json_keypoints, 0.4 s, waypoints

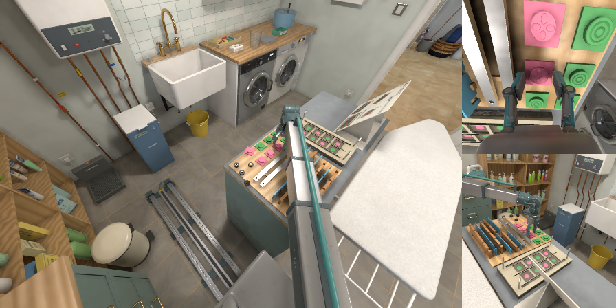R 654 506 877, 0 0 -100, -12 99 0, 50. Base. Camera 6 225 1613, 42 45 -79, 73 -68 0
{"arm": {"points": [654.5, 505.5, 996.8, 658.1, 471.0, 876.8, 650.0, 540.3, 876.9]}, "base": [0.0, 0.0, 0.000]}

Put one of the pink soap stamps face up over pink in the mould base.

{"arm": {"points": [654.2, 505.5, 991.4, 657.9, 471.1, 871.4, 649.8, 540.3, 871.5]}, "base": [0.0, -0.1, 0.000]}
